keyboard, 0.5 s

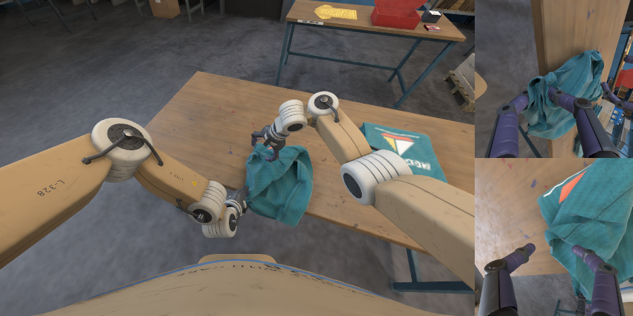R 91 541 424, -24 94 24, 67 34 -66, 60, tips 0 -39 146, 0 38 147. L 33 602 273, 32 70 64, 23 -71 66, 3, tips 0 -6 143, 0 -25 145. Base. Head 0 54. Camera 647, 0 81 59, 100 0 0

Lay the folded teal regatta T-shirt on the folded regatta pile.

R> a17 f13 w14 k4 e6 l3 L> x3
